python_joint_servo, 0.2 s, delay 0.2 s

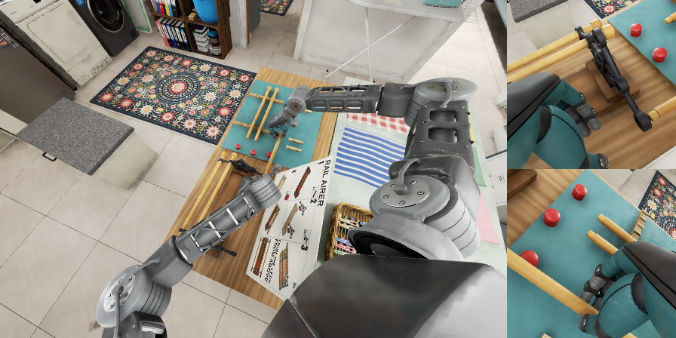R joints 31 85 -55 100 83 -49 -8, 429 -489 922, -29 -14 -95, 88 36 -32, 9, tips 15 35 124, 24 60 125, 5 59 125, -10 43 55. L joints 60 -6 -94 95 37 -90 124, 328 -217 947, -22 -33 -92, -92 -24 31, 28, tips 15 -25 124, 24 -68 126, 7 -69 126, -10 -40 66. Torso joints 446. Base. Camera 201 -45 1588, 28 -31 -91, -74 -67 0
right.servo_j([0.535, 1.487, -0.961, 1.750, 1.440, -0.853, -0.140])
right.gripper.move(0.009)
right.move_thumb(0.015, 0.035, 0.124)
right.move_index(0.024, 0.060, 0.125)
right.move_middle(0.005, 0.059, 0.125)
right.move_ring(-0.010, 0.043, 0.055)
left.servo_j([1.049, -0.101, -1.644, 1.666, 0.648, -1.562, 2.157])
left.gripper.move(0.028)
left.move_thumb(0.015, -0.025, 0.124)
left.move_index(0.024, -0.068, 0.126)
left.move_middle(0.007, -0.069, 0.126)
left.move_ring(-0.010, -0.040, 0.066)
torso.move(0.446)
base.move(0.000, 0.000, 0.000)

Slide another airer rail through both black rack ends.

right.servo_j([0.535, 1.486, -0.961, 1.749, 1.440, -0.853, -0.140])
right.gripper.move(0.000)
right.move_thumb(0.016, 0.056, 0.116)
right.move_index(0.022, 0.051, 0.122)
right.move_middle(0.005, 0.048, 0.120)
right.move_ring(-0.010, 0.043, 0.056)
left.servo_j([0.932, -0.223, -1.712, 1.611, 0.296, -1.836, 2.185])
left.move_ring(-0.010, -0.041, 0.065)
